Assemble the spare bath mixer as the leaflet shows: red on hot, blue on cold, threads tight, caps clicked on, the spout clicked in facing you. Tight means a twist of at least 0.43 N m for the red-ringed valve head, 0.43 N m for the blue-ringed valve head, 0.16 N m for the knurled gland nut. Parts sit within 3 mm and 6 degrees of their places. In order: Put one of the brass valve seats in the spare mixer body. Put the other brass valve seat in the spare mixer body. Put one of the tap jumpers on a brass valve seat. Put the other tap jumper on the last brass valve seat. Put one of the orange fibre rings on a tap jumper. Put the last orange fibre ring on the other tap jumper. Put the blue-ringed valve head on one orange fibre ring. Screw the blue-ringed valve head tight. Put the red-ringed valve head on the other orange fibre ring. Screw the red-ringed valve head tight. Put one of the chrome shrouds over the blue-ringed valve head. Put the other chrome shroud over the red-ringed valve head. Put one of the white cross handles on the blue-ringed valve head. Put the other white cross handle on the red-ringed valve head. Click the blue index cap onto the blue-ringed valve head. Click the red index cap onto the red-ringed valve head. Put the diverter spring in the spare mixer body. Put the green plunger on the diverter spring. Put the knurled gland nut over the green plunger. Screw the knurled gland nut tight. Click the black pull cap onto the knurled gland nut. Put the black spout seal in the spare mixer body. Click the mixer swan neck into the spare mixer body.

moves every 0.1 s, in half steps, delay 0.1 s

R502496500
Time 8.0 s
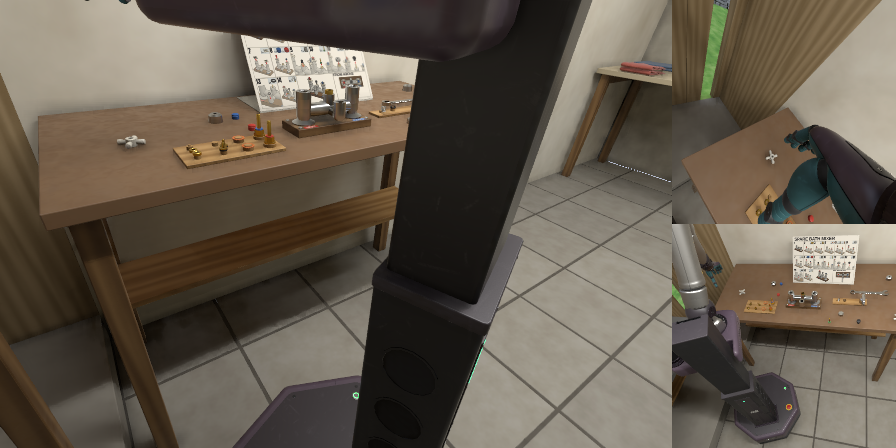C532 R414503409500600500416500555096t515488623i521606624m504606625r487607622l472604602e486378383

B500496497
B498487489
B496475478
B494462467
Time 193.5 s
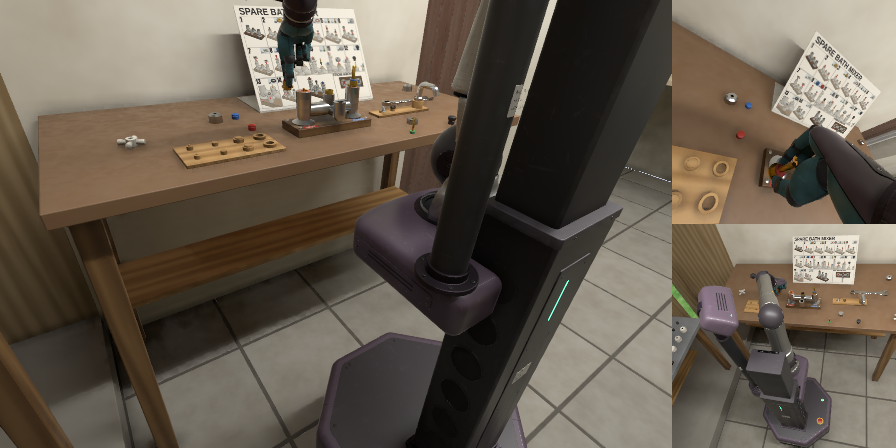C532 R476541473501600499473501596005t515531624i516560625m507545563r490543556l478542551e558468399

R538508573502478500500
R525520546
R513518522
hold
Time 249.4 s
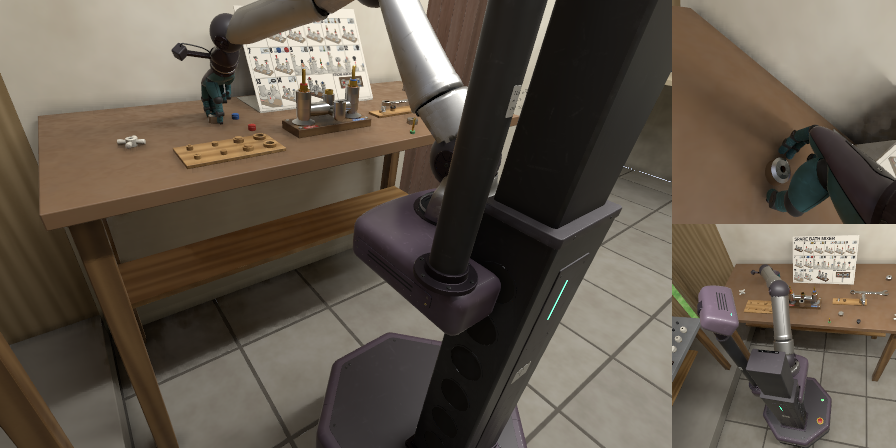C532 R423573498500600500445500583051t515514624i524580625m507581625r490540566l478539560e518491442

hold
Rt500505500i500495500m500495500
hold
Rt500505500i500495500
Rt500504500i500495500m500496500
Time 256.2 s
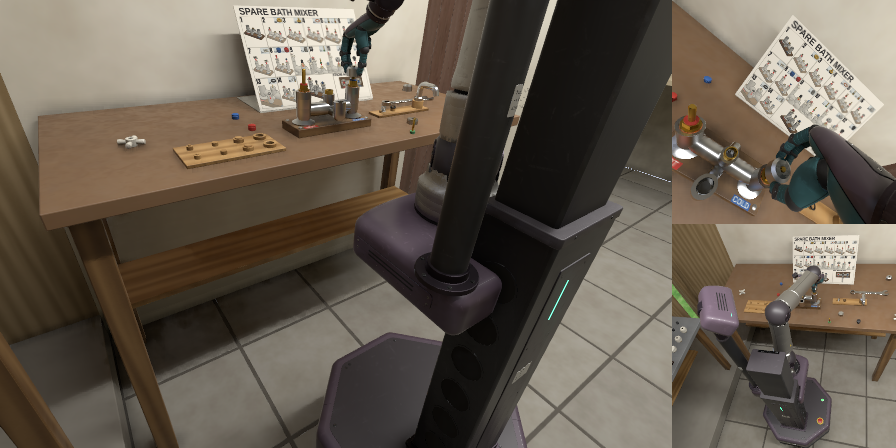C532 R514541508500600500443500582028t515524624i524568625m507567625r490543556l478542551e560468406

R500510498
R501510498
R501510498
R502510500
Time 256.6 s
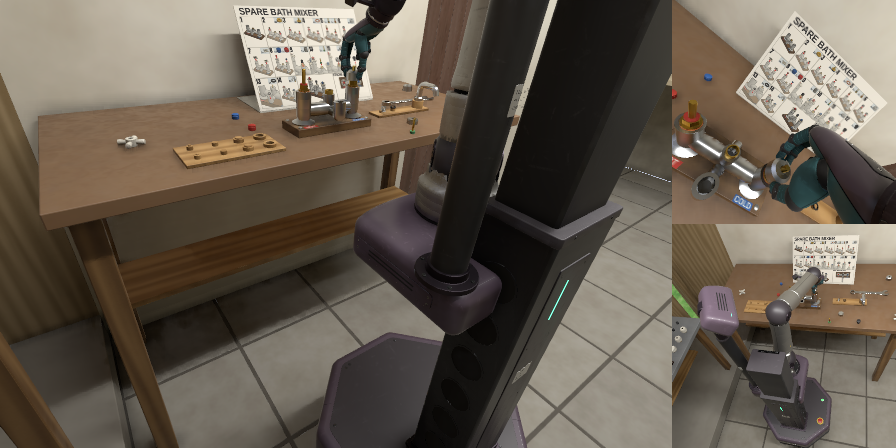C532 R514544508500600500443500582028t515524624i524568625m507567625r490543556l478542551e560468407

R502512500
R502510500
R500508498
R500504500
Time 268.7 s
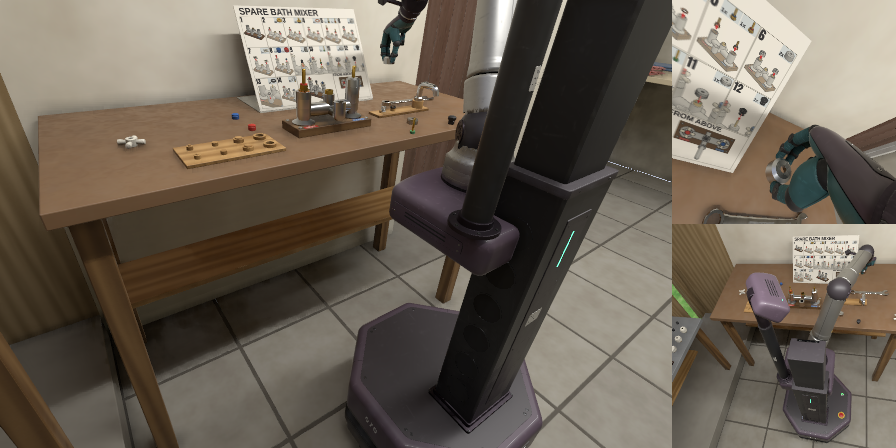C532 R543542579500600501467499595028t515524624i524568626m506567625r490543556l478542551e580475467

R406458353498488500500
R404462354498488499500
R404464354498488499500
R406466351498488500500
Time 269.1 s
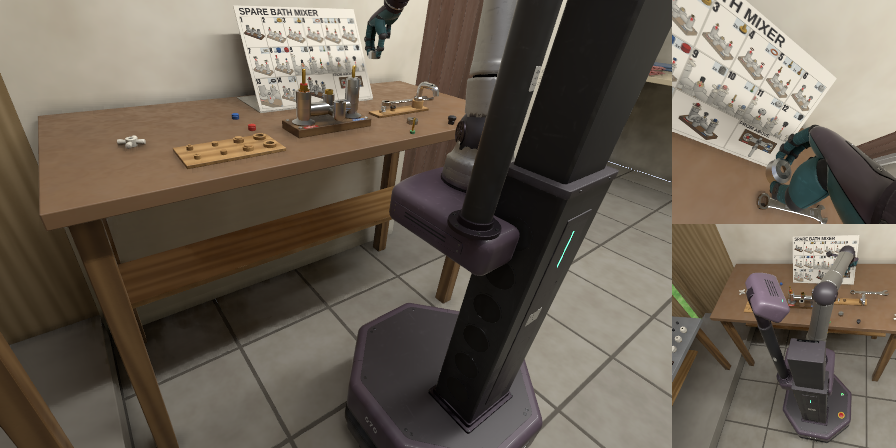C532 R530536559500600501462499593028t515524624i524568626m506567625r490543556l478542551e578471453

R406468351498488500500
R406472351498486500500
R406476351500486500500
R404478352500486500500
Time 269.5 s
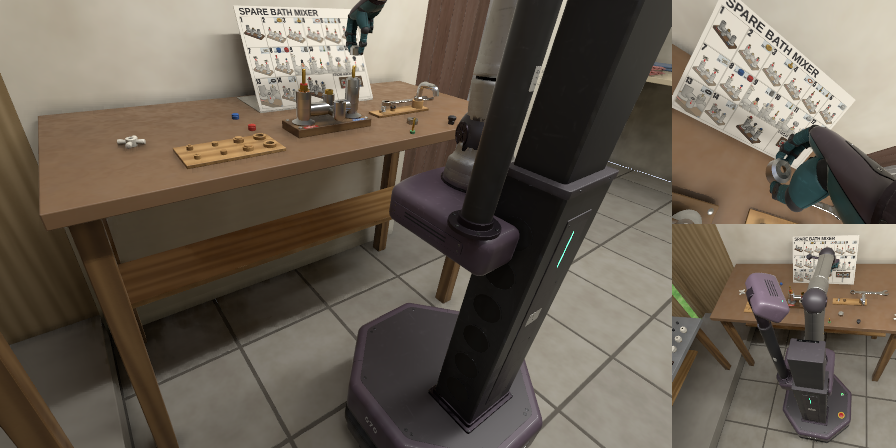C532 R513531532500600500455500589028t515524624i524568626m506567625r490543556l478542551e578468435

R406480351500488500500
R404484352498488500500
R406490353498488500500
R411496363498488500500
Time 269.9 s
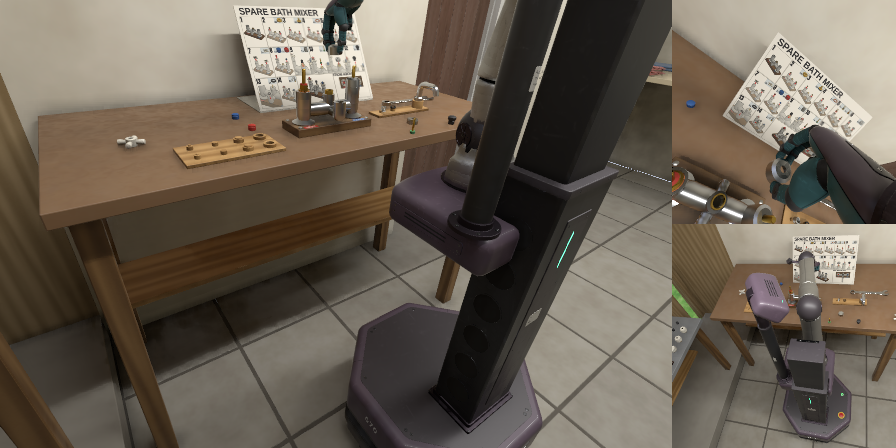C532 R499529512500600501450499586028t515524624i524568626m506567625r490543556l478542551e580468429

R422504376500490500500
R438512401500492500500
R457520430500494500500
R474520459
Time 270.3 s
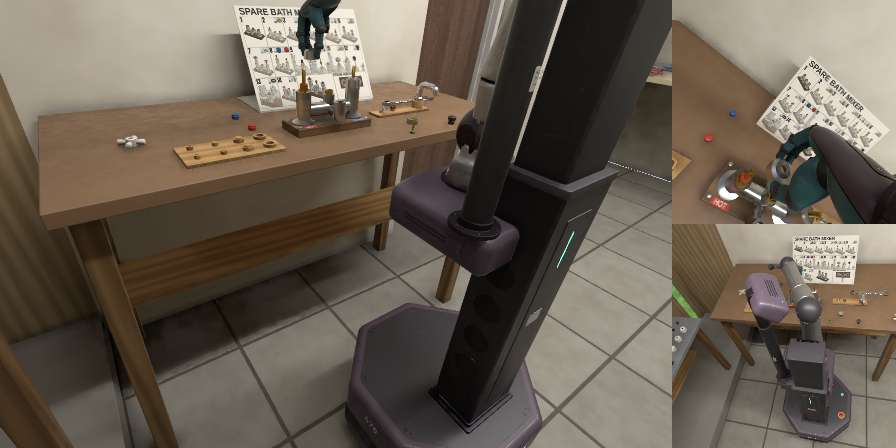C532 R486530492500600501445500583028t515524624i524568626m506567625r490543556l478542551e581468428

R489514480t501512498i499492498m500496499
hold
hold
hold
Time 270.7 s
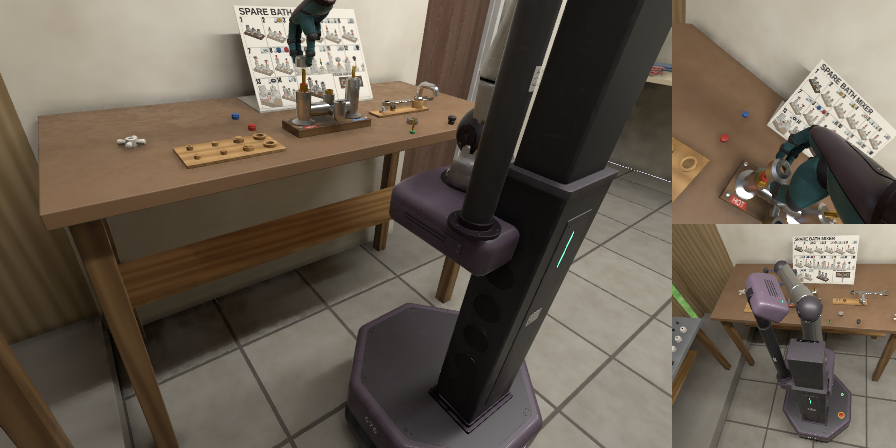C532 R482533486500600500444500583028t514524624i524568626m506568625r490543556l478542551e581468429

hold
hold
R502498501
R505498503
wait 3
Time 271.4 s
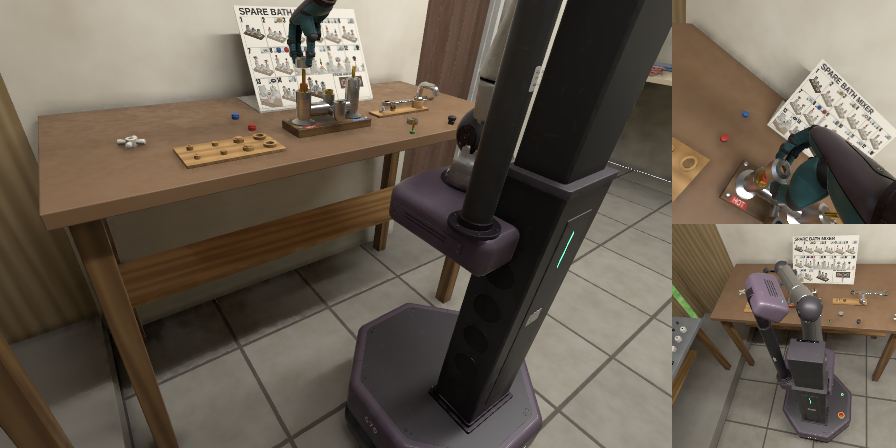C532 R483533487500600500444500583028t514524625i524568626m506568625r490543556l478542551e581468429

hold
R502498501
R503498503
R503502505
R503506505
R503510503t503512497m500495498
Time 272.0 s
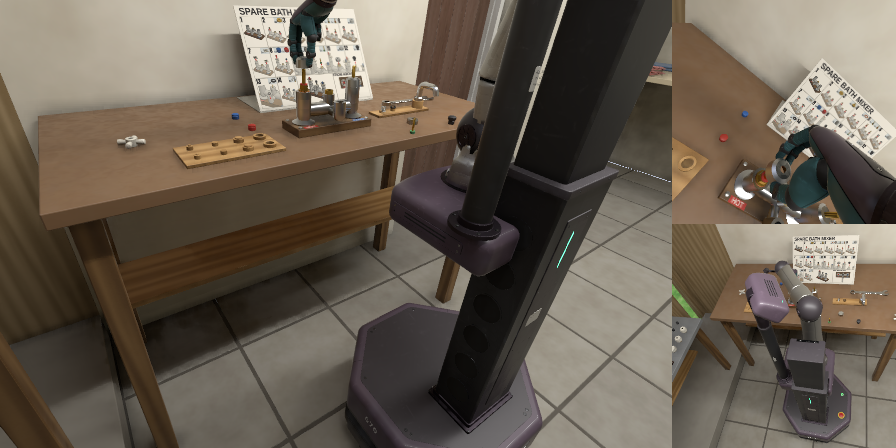C532 R483534487500600500444500583028t514524625i524568626m506568625r490543556l478542551e581468430

R502510501
R504512499
R504512499
R502512500
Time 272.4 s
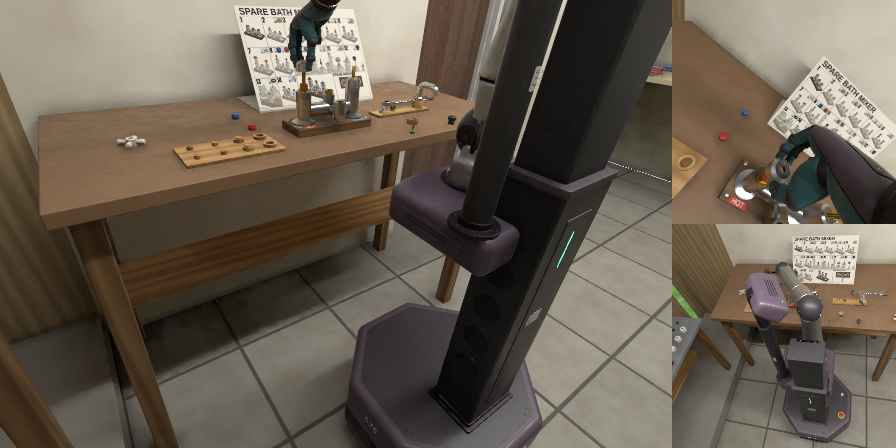C532 R483536487500600500444500583028t516524624i524568626m506567625r490543556l478542551e580468430

R502510500
R502512500
R502512500t500512498m500496499
R502512500
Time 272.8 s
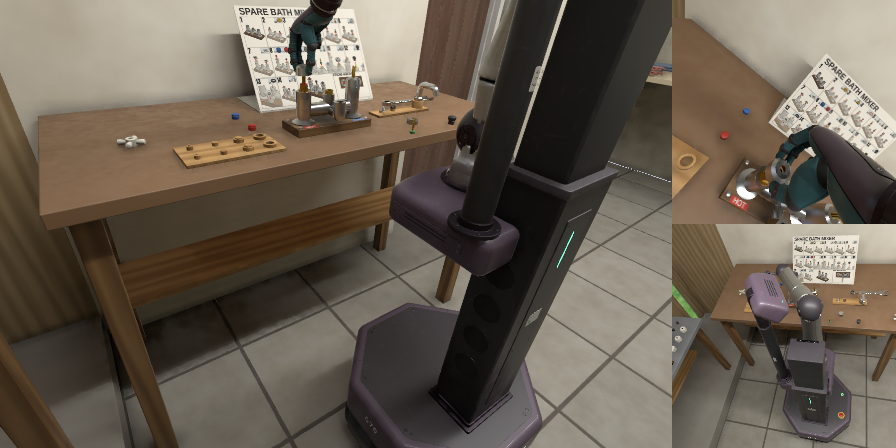C532 R483539487500600500444500583028t516524624i524568626m506567625r490543556l478542551e580468431

R502512500
R502512500
R502512501
R502512501
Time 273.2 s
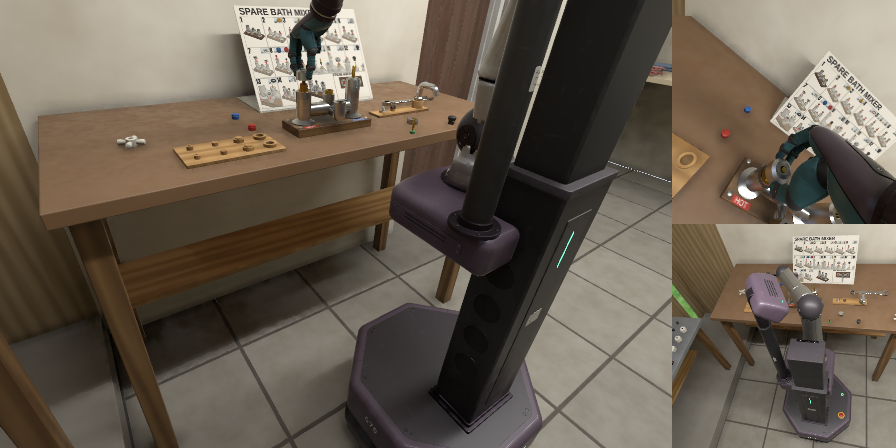C532 R483541487500600500444500583029t514524625i524567626m506567625r490543556l478542551e580468431

R504512501
R504512499
R502508500
R502508500
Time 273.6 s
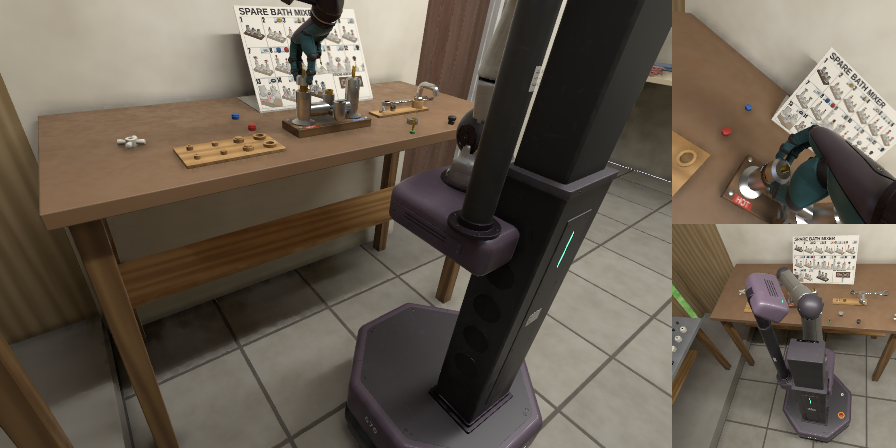C532 R483543487500600500444500583029t514524625i524567626m506567625r490543556l478542551e579468432

R502512500
R502512500
R502512500
R502510501
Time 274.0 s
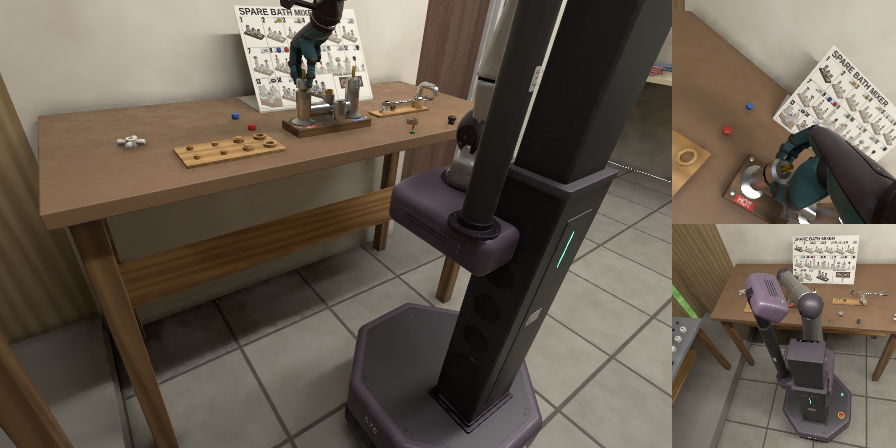C532 R483546487500600500444500583029t514524625i524567626m506567625r490543556l478542551e579468433

R502508501
hold
R504502499
R504502499
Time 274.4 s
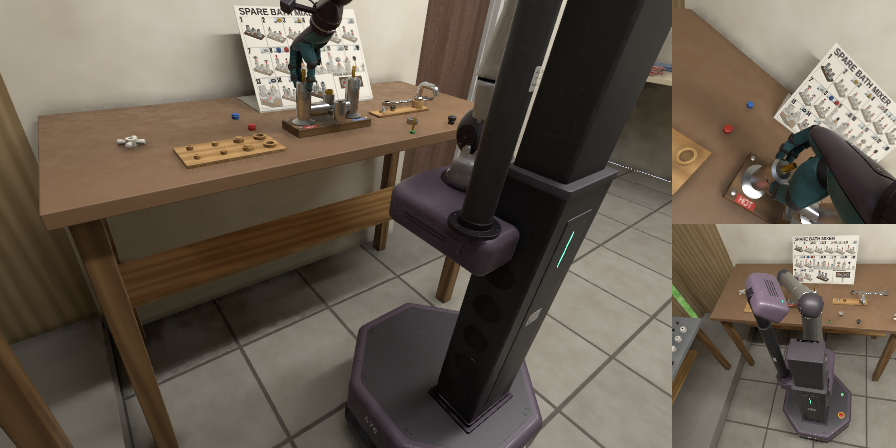C532 R483547487500600500444500583029t514524625i524567626m506567625r490543556l478542551e579468433

R504502499
R502504500
Rt503514497i498491498m500495499
R502496500500500500500t503516496i498490497m500494498
Rt503517496
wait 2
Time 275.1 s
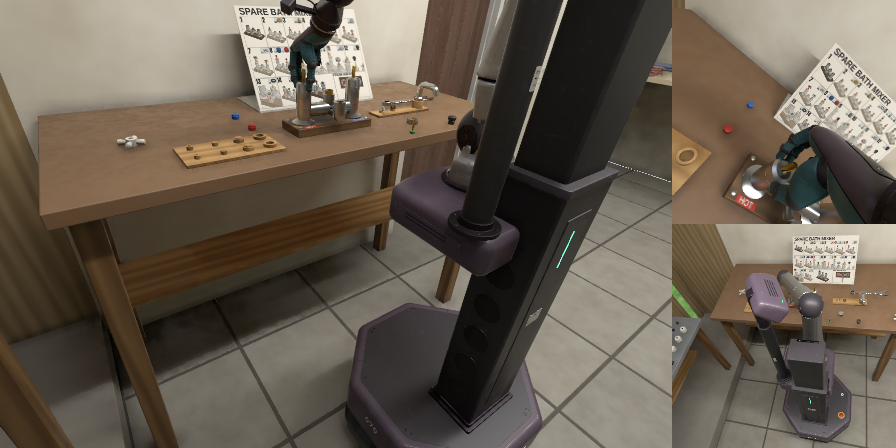C532 R483548487500600501444499583028t514524625i524567625m506567625r490543556l478542551e579468433

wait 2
Rt502513497i499492498m500495498
Rt501505499i500497499m500498499
Rt500499500i500501500m500501500
Rt500497500i500503500m500503500
Rt500495500i500505500m500505500
Rt500493500i499508500m500508500r500500503l500499501
Rt501496500r500499504l501498505
Ri500503500r500498507l500499504
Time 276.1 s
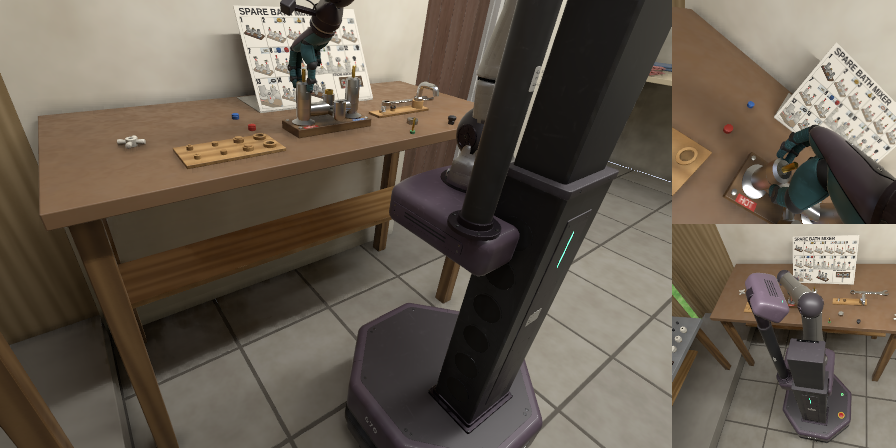C532 R483548487500600501444500583039t514519625i524573625m506573625r490543557l478541551e579468433

Rm500501500r500499504l500499503
Rr500500503l501498503
Rr500500502l501498503
Rr500500502
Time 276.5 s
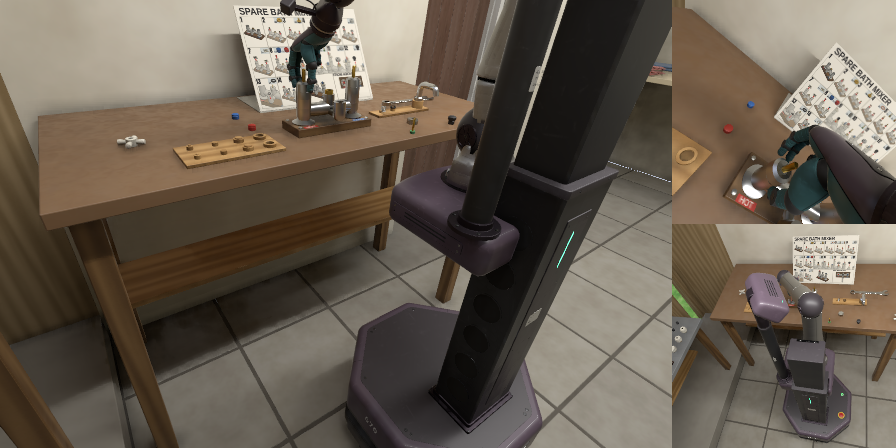C532 R483548487500600500444500583044t515517625i524576625m506577625r490541563l478539556e579468433

hold
R502484500r500499501l500501501
R502470500r500499501
R502448500l500501501
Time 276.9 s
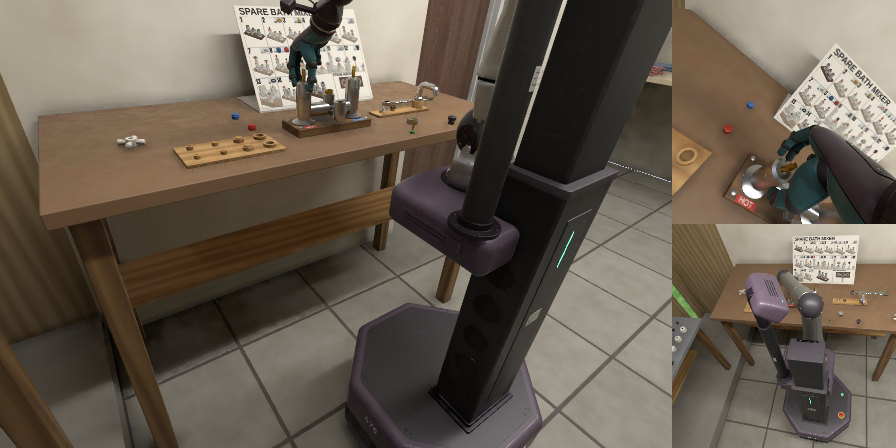C532 R483547487500600501444500583044t515517625i524576625m506577625r490541565l479538558e579468433

R502432500r500500501
R504430499r500500501l500500501
R504438499
R502458500
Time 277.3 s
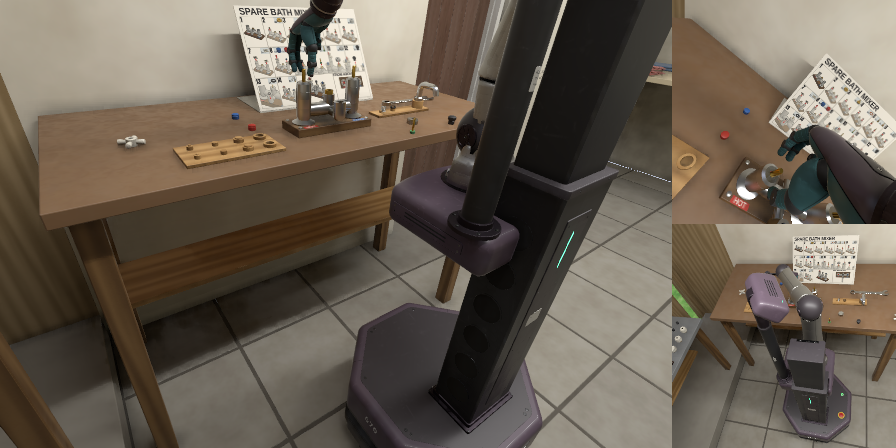C532 R483537487500600501444499583044t515517625i524576625m506577625r490540566l478539559e580468431

hold
hold
hold
hold
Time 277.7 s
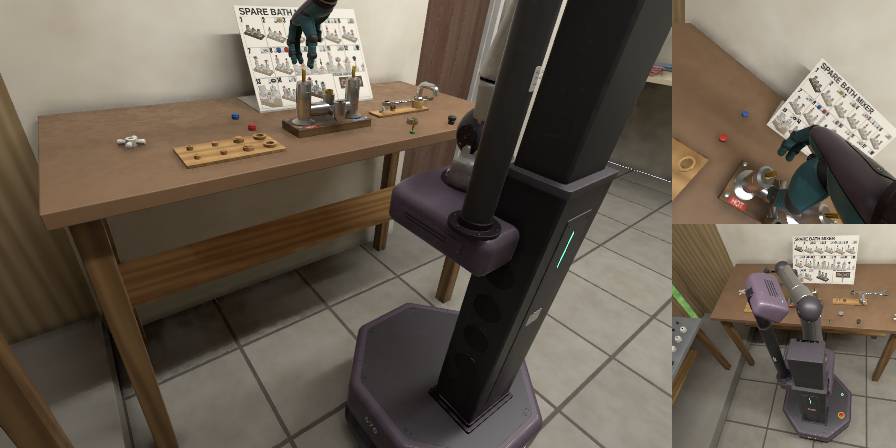C532 R483534487500600501444500583044t515517625i524576625m506577625r490540566l478539560e581468430

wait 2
Rt500498501i499504501m500496499
Rt500490501i497513501m499484490
Rt500480500i495522500m499470471
Rt500475498i494524498m500472460
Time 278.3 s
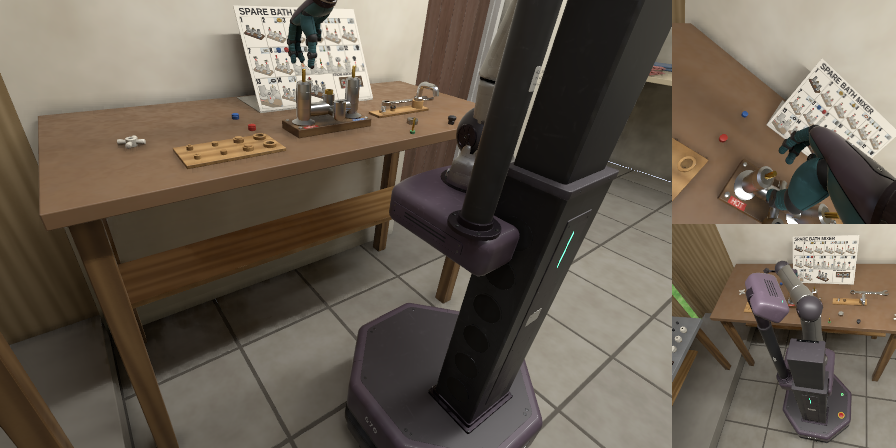C532 R483534487500600501444500583049t515511626i522585627m505566619r490540566l478539560e581468430

Rt500480497i494516497m501486465
Rm501496478
Ri498502499
Rt500499500m500499495
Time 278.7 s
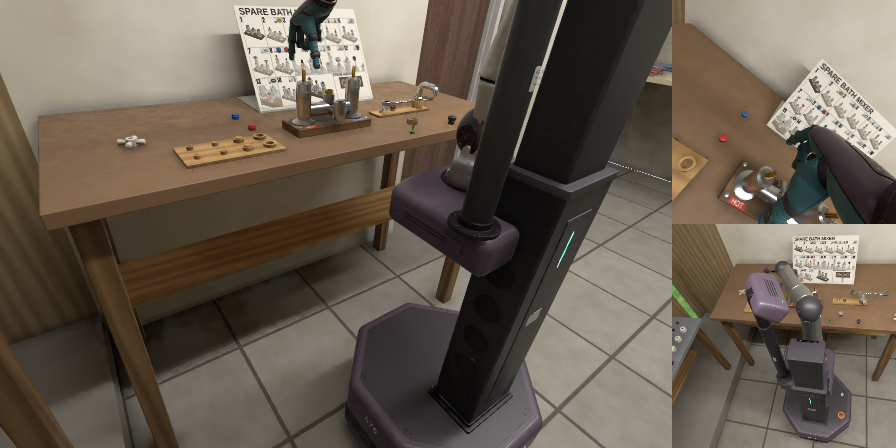C532 R483534487500600501444499583071t515488623i516605624m506544577r490540566l478539560e581468430

hold
hold
hold
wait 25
B499501500
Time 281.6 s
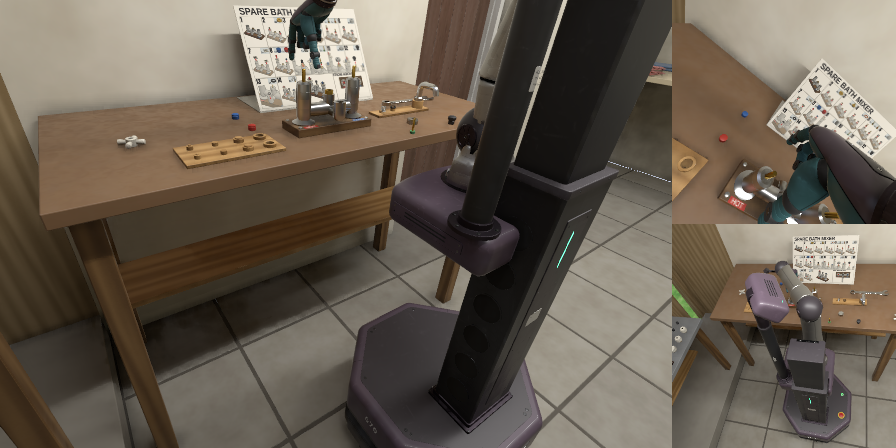C532 R483534487500600501444500583071t515488623i515605624m506543574r490540566l478539560e581468430

B494508500
B486520500
R501494496 B477532500
B470541500
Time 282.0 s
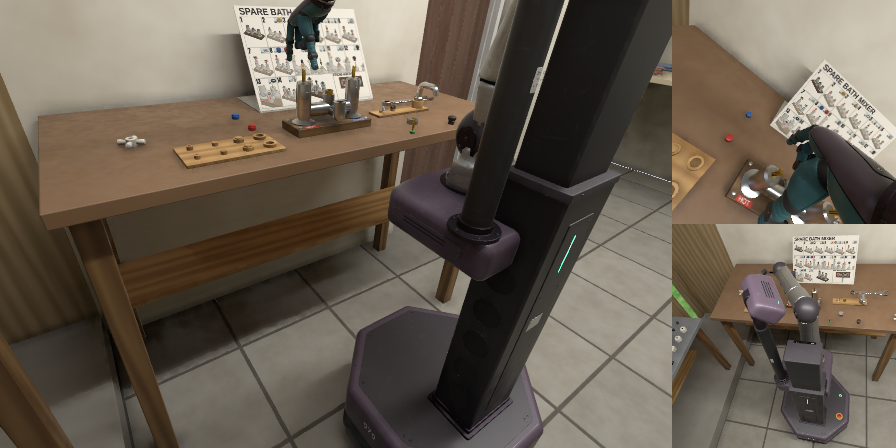C532 R481534482500600500444500583071t515488623i515605624m506543574r490540566l478539560e579468425

B466546499
B467545499
B472539500
B479529500
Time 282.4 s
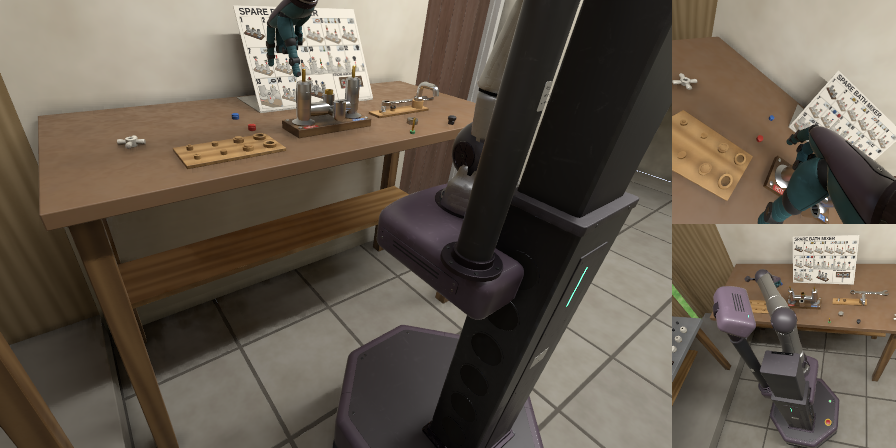C532 R473534459500600501444499583071t515488623i515605624m506543574r490540566l478539560e572468404

B488517500
hold
hold
hold
